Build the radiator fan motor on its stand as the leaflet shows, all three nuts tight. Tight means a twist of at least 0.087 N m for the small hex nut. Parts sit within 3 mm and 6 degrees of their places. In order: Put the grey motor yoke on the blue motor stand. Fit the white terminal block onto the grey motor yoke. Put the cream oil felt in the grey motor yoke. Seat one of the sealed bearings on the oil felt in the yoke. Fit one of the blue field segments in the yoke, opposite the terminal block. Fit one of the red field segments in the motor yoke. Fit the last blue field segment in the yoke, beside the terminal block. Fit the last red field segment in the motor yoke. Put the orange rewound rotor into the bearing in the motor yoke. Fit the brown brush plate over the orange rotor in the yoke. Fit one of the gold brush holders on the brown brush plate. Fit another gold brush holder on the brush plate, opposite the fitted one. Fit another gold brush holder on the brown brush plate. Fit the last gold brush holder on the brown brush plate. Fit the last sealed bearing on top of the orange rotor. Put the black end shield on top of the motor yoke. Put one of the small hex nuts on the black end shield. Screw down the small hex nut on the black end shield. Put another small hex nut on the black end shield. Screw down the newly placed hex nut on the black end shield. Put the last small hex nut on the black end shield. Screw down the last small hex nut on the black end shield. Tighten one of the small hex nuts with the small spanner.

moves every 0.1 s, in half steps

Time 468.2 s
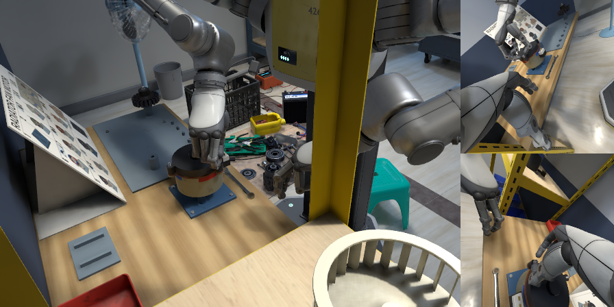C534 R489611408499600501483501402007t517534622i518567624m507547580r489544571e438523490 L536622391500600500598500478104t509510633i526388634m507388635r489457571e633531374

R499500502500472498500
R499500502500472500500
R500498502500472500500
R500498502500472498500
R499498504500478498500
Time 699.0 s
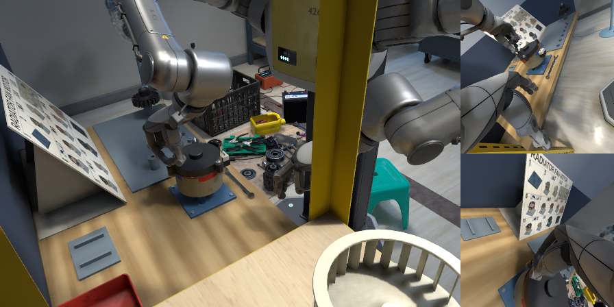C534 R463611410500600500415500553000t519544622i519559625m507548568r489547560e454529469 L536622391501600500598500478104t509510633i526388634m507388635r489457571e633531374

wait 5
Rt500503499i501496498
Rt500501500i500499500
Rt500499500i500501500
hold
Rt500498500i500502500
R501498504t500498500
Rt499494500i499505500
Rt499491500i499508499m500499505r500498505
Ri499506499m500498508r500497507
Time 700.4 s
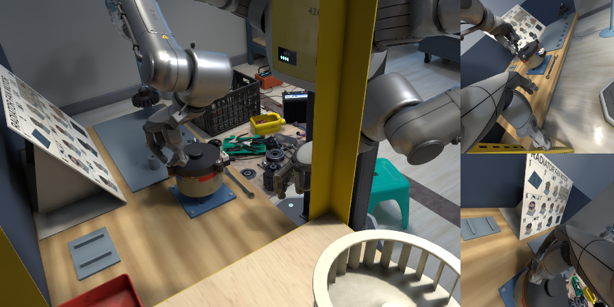C534 R463611410500600500415500553005t517536622i518566624m507548571r489545562e454529469 L536622391501600500598500478104t509510633i526388634m507388635r489457571e633531374

Rm500498508r500498508
Rt500499500m499500506r500499506
Rm499501504r500500504
R499500504500496500500m500500502r500500503
R499502502500484498500i500499500m500500502
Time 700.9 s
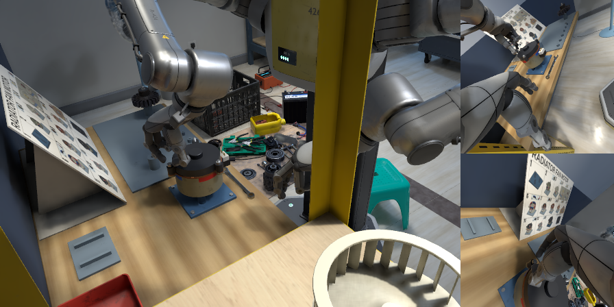C534 R463611410501600501414500551008t517534622i518568624m507547579r489544571e454529469 L536622391500600500598500478104t509510633i526388634m507388635r489457571e633531374

R500502502500476498500
R501500504500472500500
R499500504498470500500
R501498504498470500500
R501496504500470500500
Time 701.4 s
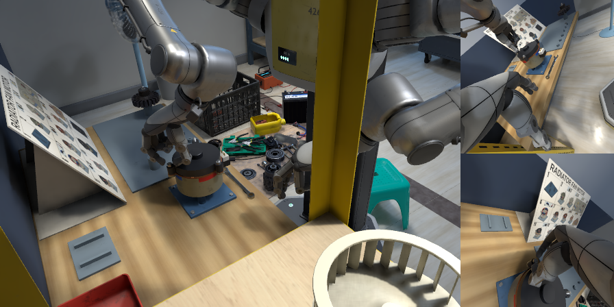C534 R463612410501600500403501525007t517534622i518568624m507546580r489544571e451526473 L536622391500600500598500478104t509510633i526388634m507388635r489457571e633531374

R500496502500470500500
R499498502500468500500
R499498504500468500500
R501498504500468500500
R500498502498466500500
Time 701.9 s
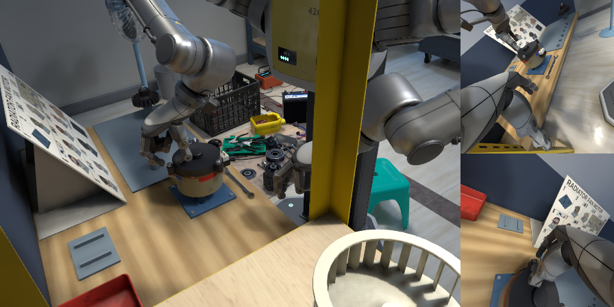C534 R463612410500600501400500494007t517534622i518568624m507546580r489544571e448523477 L536622391500600500598500478104t509510633i526388634m507388635r489457571e633531374

R499498502498466500500
R499498504500466498500
R499496504500466498500
R499498502500466500500
R500498502500466500500
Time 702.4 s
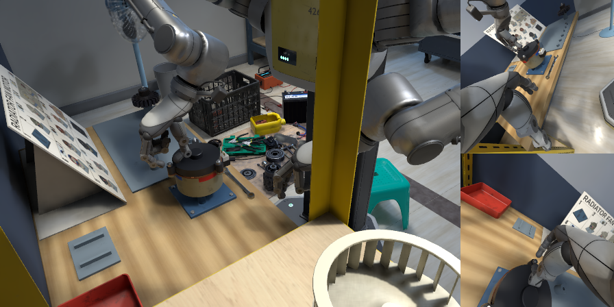C534 R463612410500600501407501462007t517534622i518568624m507546580r489544571e444522483 L535622391500600500598500478104t509510633i526388634m507388635r489457571e633531374

R499498502498466500500
R499498504498464500500
R499498504500464498500
R499498502500466498500
R499498502500466500500
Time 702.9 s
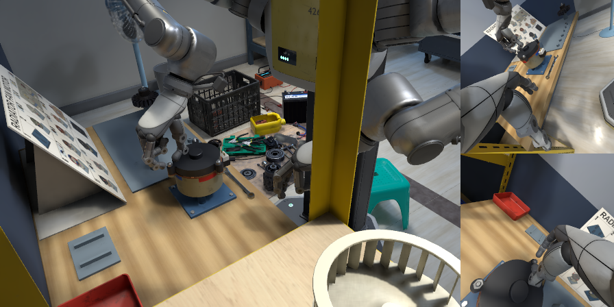C534 R462612409500600501425501433007t517534622i518568624m507546580r489544571e438522491 L535622391500600500598500478104t509510633i526388634m507388635r489457571e633531374

R499498504498466500500
R501498504498466499500
R501498504500468498500
R500498502500468500500e487506522
R500500502500468500500e487506522
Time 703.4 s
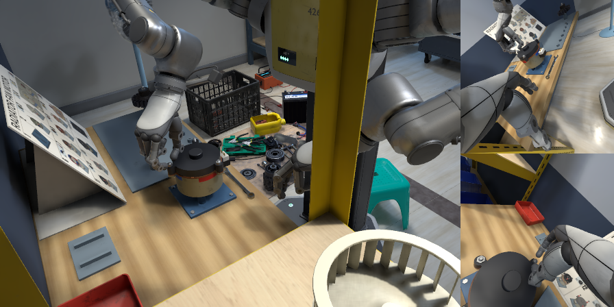C534 R463612409499600501450501413007t517534622i518568624m507546580r489544571e433523498 L535622391501600500598500478104t509510633i526388634m507388635r489457571e634531374

R500498502500468498500e483512523
R499498502500468498500e481514523
R499500502498468499500e483516521
R499500502498470499500
R501500504500472498500
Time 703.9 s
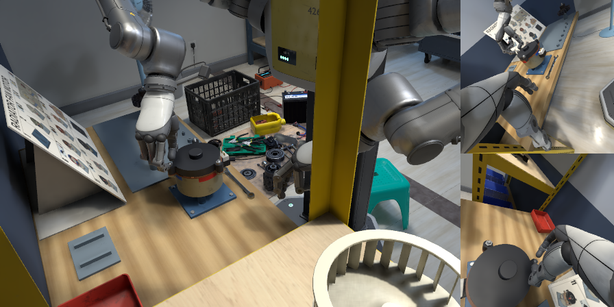C534 R463612409499600501478501402007t517534622i518568624m507546580r489544571e429526504 L535622391501600500598500478104t509510633i526388634m507388635r489457571e633531374

R500498502500472500500
R499498502500472500500
R500498502500478498500
hold
hold
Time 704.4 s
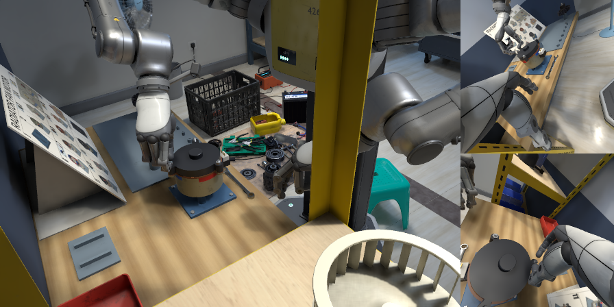C534 R463612409499600501496501400007t517534622i518568624m507546580r489544571e427530507 L535622391501600500598500478104t509510633i526388634m507388635r489457571e633531374

hold
Rt500502500i500497500
Rt501504500i501495500
Ri501495500
Rt501504501i501494500
Rt500504501i500495500
